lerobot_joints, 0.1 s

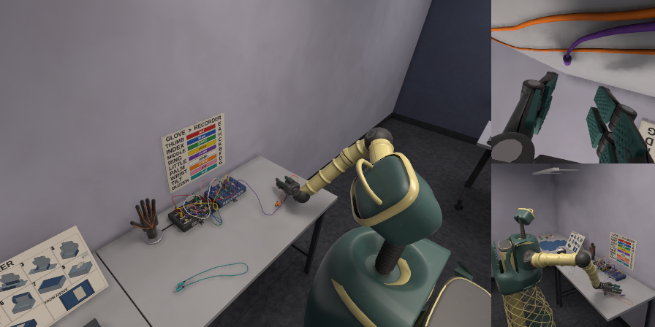R joints 119 55 13 109 -8 61 142, 794 -572 59, 87 -38 -31, 40 92 -1, 50. Torso joints 654. Base. Camera -9 565 1152, 58 -58 -58, -70 -72 3
{"j1.pos": 119.0, "j2.pos": 54.9, "j3.pos": 13.2, "j4.pos": 108.5, "j5.pos": -7.6, "j6.pos": 60.6, "j7.pos": 141.9, "grip.pos": 45, "t1.pos": 654.4, "forward.pos": 0.0, "left.pos": 0.0, "turn_left.pos": 0.0}

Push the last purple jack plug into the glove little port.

{"j1.pos": 118.5, "j2.pos": 55.1, "j3.pos": 13.3, "j4.pos": 107.6, "j5.pos": -8.7, "j6.pos": 59.7, "j7.pos": 142.4, "grip.pos": 38, "t1.pos": 654.4, "forward.pos": -0.1, "left.pos": 0.0, "turn_left.pos": 0.0}
